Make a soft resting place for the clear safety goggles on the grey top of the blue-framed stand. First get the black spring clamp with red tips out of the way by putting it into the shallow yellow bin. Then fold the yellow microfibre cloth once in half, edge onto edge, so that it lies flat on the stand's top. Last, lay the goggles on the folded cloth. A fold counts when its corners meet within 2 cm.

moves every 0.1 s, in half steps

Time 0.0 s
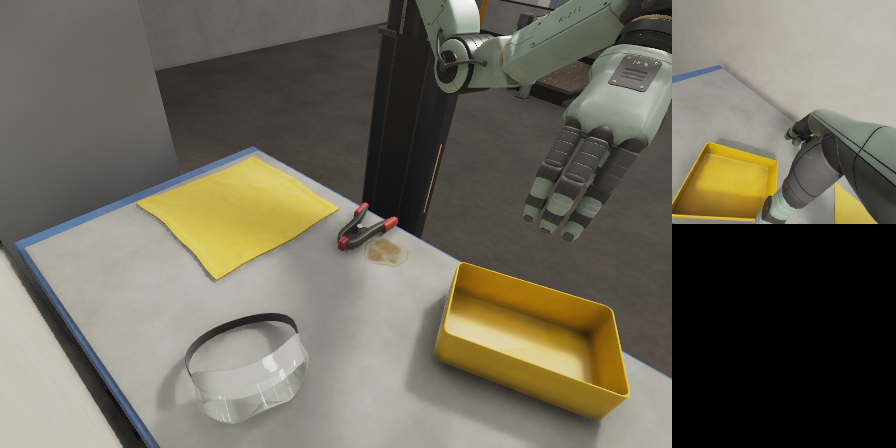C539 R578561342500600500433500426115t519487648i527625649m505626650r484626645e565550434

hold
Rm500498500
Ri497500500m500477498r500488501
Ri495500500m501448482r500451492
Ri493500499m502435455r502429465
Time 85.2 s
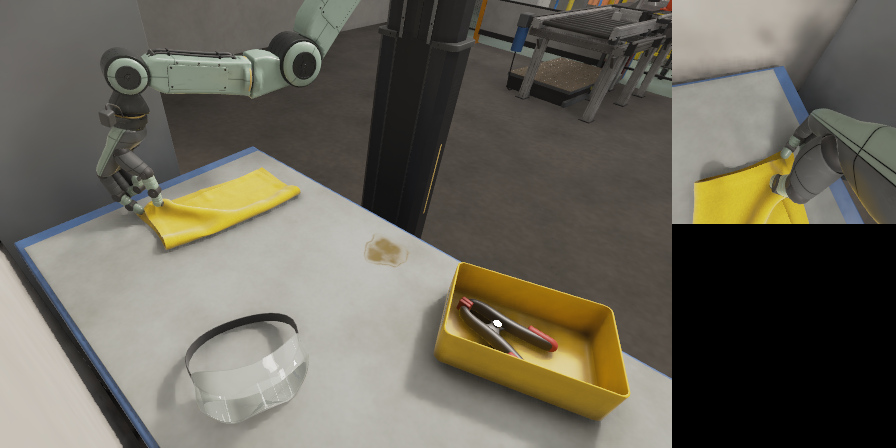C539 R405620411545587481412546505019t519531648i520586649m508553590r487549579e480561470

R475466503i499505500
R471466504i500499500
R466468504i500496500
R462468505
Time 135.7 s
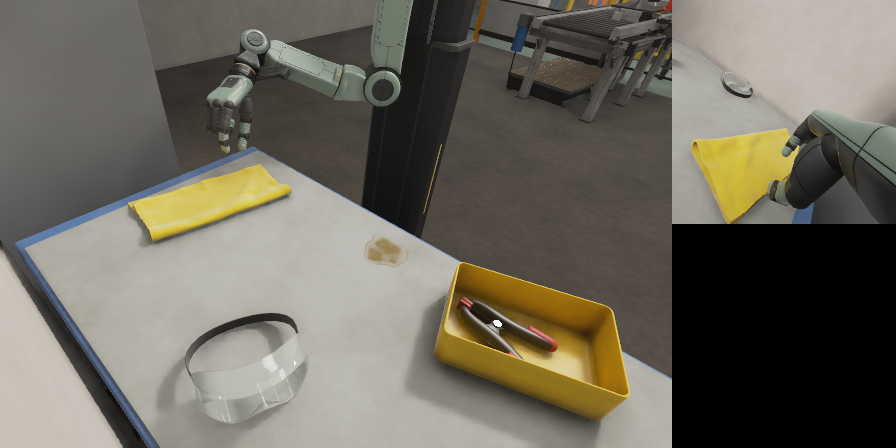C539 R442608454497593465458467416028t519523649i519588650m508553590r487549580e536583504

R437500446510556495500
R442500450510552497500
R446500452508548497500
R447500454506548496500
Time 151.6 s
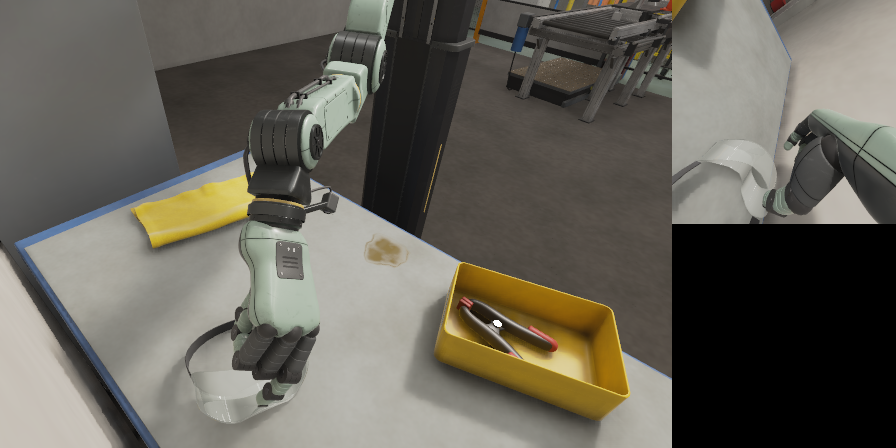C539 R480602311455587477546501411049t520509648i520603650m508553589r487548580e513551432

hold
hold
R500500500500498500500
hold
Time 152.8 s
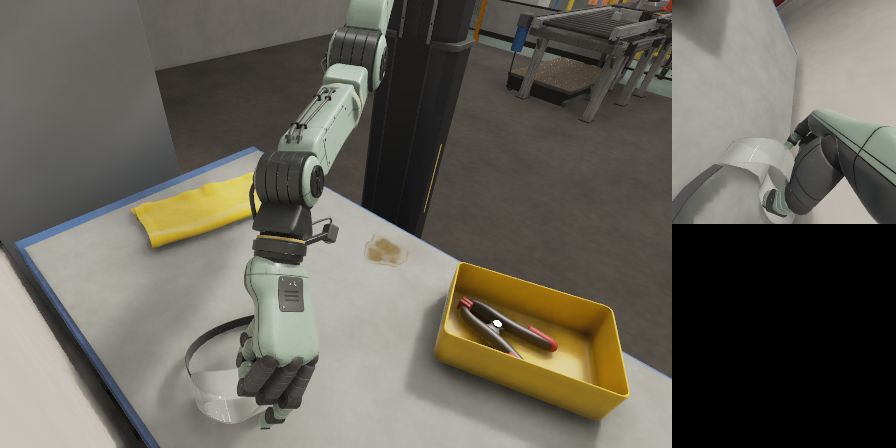C539 R480615311455587478544500410049t520509648i520603650m508553589r487548580e512549430

hold
hold
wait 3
R500498500
hold
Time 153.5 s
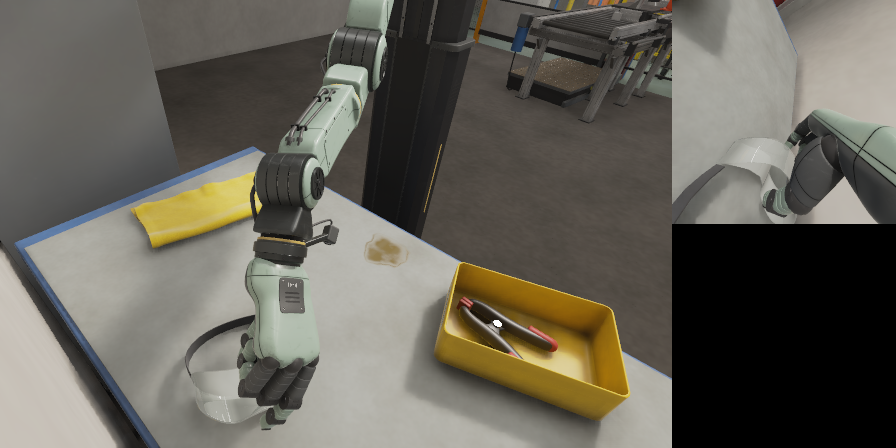C539 R480615311455587478544500410049t520509648i520603650m508553589r487548580e512549430

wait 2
Rt500505500i500498500
Rt500506500i500496500
Rt500506500
Rt500505500i500496500
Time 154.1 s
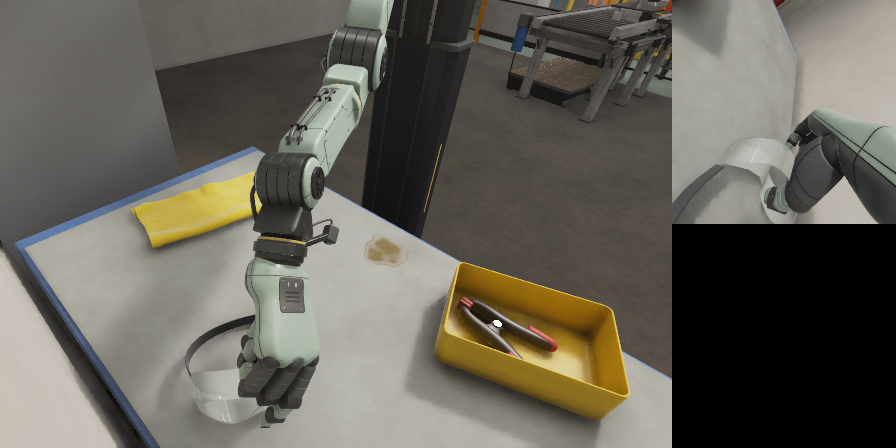C539 R480615311455587478544500410043t520515648i520600650m508553589r487548580e512549430

Rt500504500i500496500
Rt500504500i500496500
Rt500504500i500495500
Ri500495500
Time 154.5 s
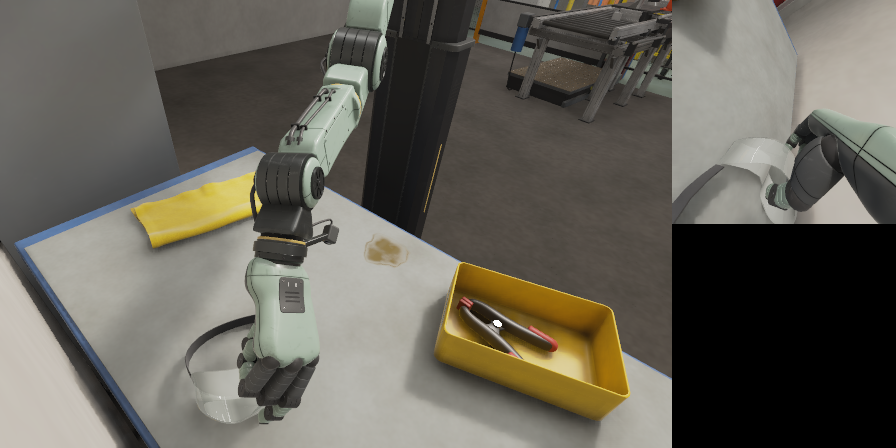C539 R480615311455587478544500410036t520519648i520595650m508553589r487548580e512549430

Rt500503500i500495500
Rt500503500i500494500
Rt500503500i500494500
Rt500503500i500494500
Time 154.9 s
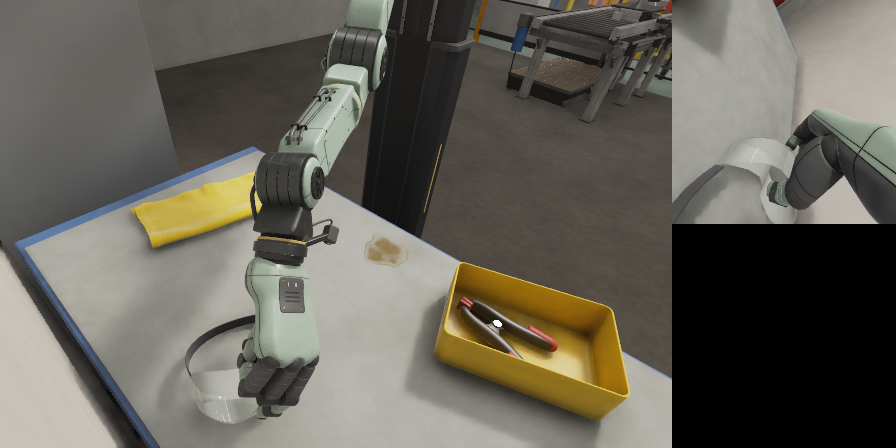C539 R480615311455587478544500410029t519523648i520589650m508553589r487548580e512549430

Rt500503500i500494500
Rt500504500i500494500
Ri500494500
Rt500501500i500497499
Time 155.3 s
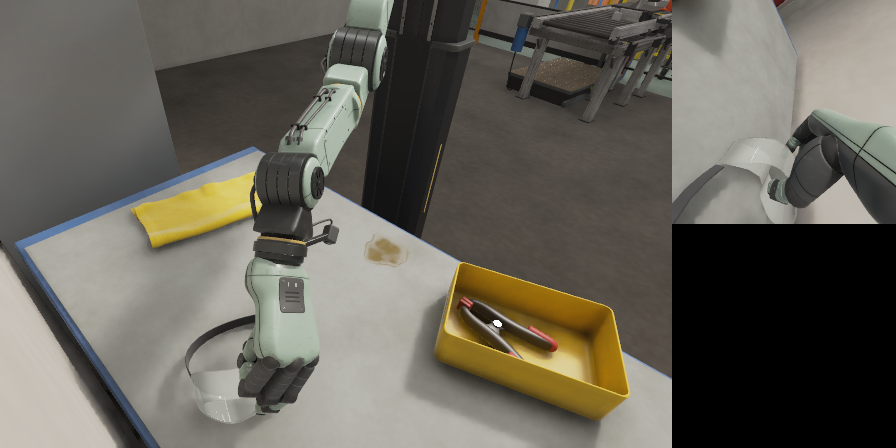C539 R480615311455587478544500410024t519525649i520584651m508553589r487548580e512549430

Rt500504499i501494498m500500499r500500499
Rt500508499i501491498m500500496r500500496
Rt501511498i502490498
Ri501491498m500500496r500500496
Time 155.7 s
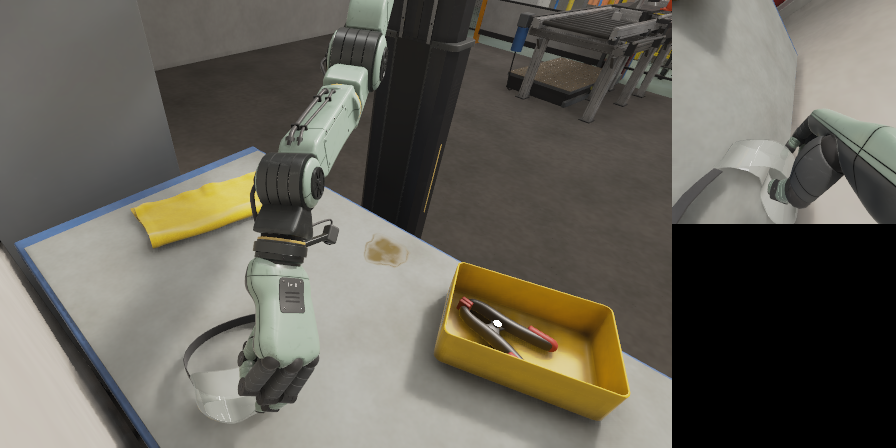C539 R480615311455587478544500410023t519525649i520581650m508553586r487548576e512549430

Rt501511498i501490498m500500496r500500497
Rm500500496r500500497
Rm500500496r500500497
Rm500500496r500501497
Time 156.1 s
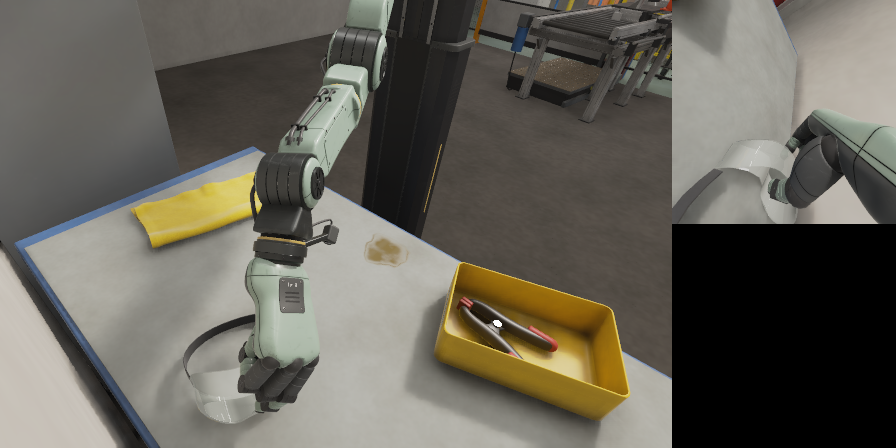C539 R480615311455587478544500410023t519526648i520581650m508553582r487548573e512549430

hold
R499484502m500500497r500501497
R499454502m500501497r500501497
R493438512500504500500
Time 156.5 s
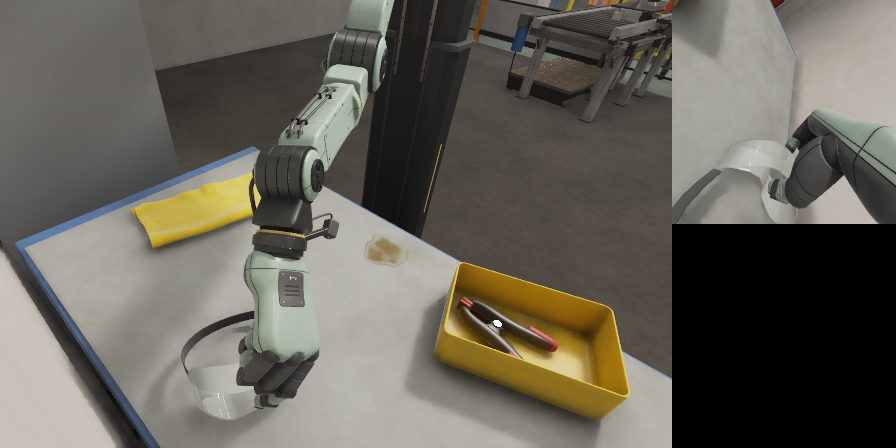C539 R480611311455587477544500410023t519526648i520581650m508553578r487550569e513550431

R484438530500510500500
R475450548500516500500m500500499r500502499
R462470571502524501500
R452492593502530501500
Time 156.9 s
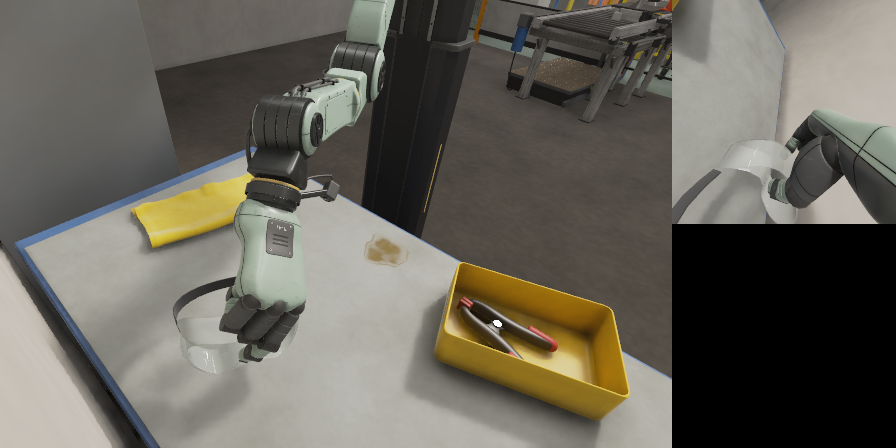C539 R475600321453587483534499406023t519526648i520581650m508554576r487552568e513559440

R445502605502534501500
R441502610502534501500
R440500614502536501500
R440502612502536501500
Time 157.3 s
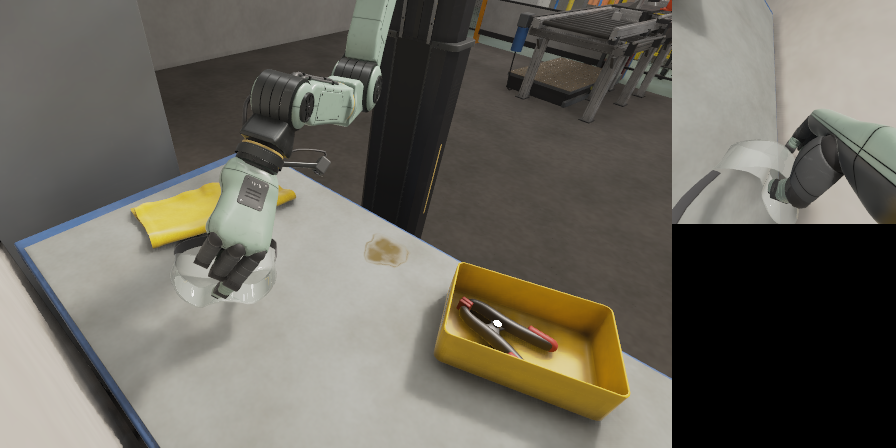C539 R462600346450587495509499400023t519526648i520581650m508554576r487552567e515570456

R440502612502536501500
R440502612502536501500
R440502612504536501500
R440500614504536501500
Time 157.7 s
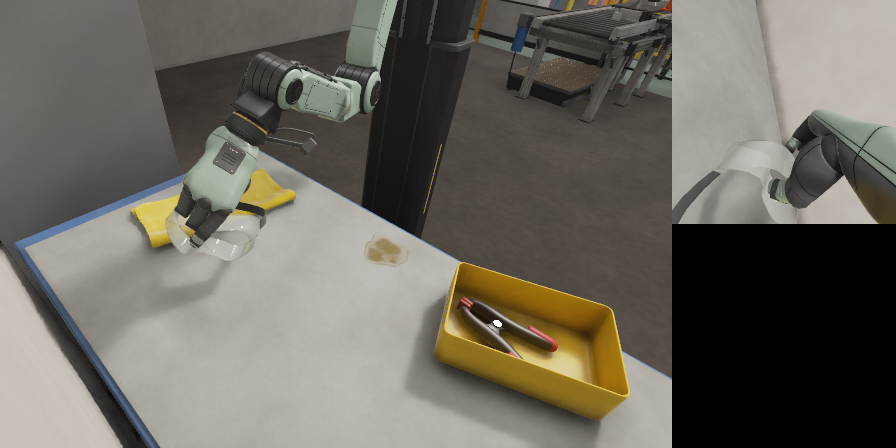C539 R449600371451587508482499402023t519526648i520581650m508554576r487552567e516576469

R440500614502536501500
R439502611503536499500
R439502610504536500500
R444500603504534501500
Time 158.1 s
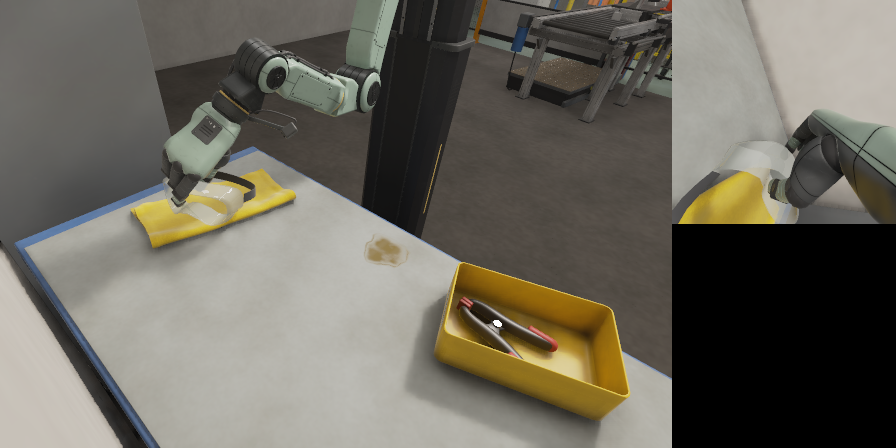C539 R437600393455587519460499408023t519526648i520581650m508554576r487552567e517579479

R456500584502528501500
R468502561502520501500
R481502533
hold
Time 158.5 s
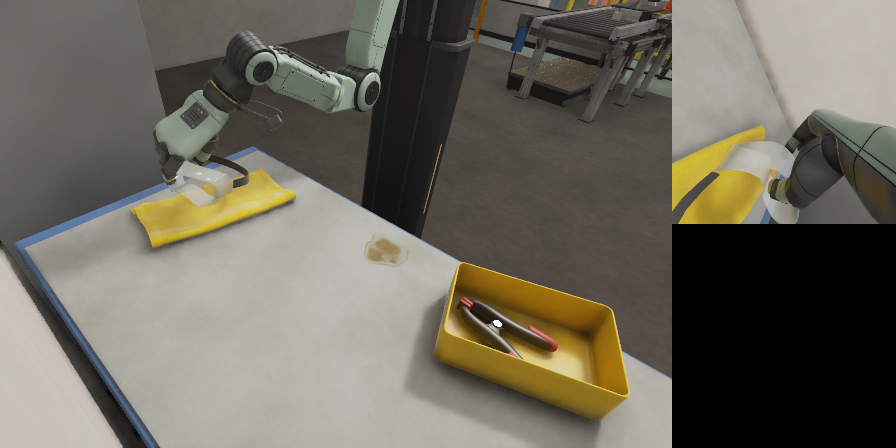C539 R428601410459587527444500417023t519526648i520581650m508554576r487552567e517580483

R500498500502502501500
hold
hold
R505522493
